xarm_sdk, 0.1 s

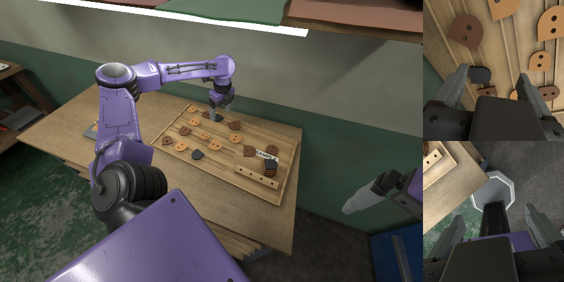R 326 -66 328, 0 0 -100, 0 -100 0, 94. L 495 468 90, -2 0 -100, -100 5 2, 77. Base. Head 50 51. Camera 99 59 597, 41 48 -78, 77 -64 0
right.set_servo_cartesian([326.0, -65.9, 327.8, 179.9, -0.1, 0.0])
right.set_gripper_position(850)
left.set_servo_cartesian([494.9, 467.8, 90.2, 179.1, 0.1, -93.2])
left.set_gripper_position(696)
base.move(0.0, 0.0, 0.0)
head.move(49.9, 50.9)

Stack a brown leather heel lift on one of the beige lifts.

right.set_servo_cartesian([326.0, -66.0, 327.8, 180.0, 0.0, 0.0])
left.set_servo_cartesian([543.6, 436.6, 81.9, 180.2, 0.1, -110.6])
